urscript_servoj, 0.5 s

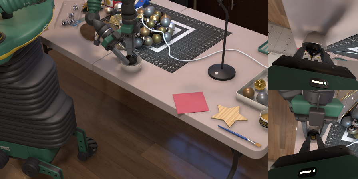R joints -27 65 11 52 -11 64 37, 562 115 836, 0 0 -100, 0 100 0, 26. L joints 34 67 37 127 -6 -51 -43, 562 116 790, 78 -25 -58, 31 95 0, 58. Torso joints 606. Base. Camera 1124 -1496 1882, -26 76 -60, 95 30 -4
servoj([-0.4778, 1.1364, 0.1862, 0.9077, -0.1937, 1.1090, 0.6433]) # right
rq_move(196) # right
servoj([0.5970, 1.1645, 0.6390, 2.2188, -0.1076, -0.8899, -0.7544]) # left
rq_move(121) # left
set_torso([0.606])
set_base([0.000, 0.000, 0.0000])

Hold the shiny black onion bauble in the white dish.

servoj([-0.4796, 1.1550, 0.1834, 0.9058, -0.1941, 1.0907, 0.6441]) # right
servoj([0.5965, 1.1649, 0.6388, 2.2170, -0.1067, -0.8869, -0.7541]) # left
rq_move(140) # left
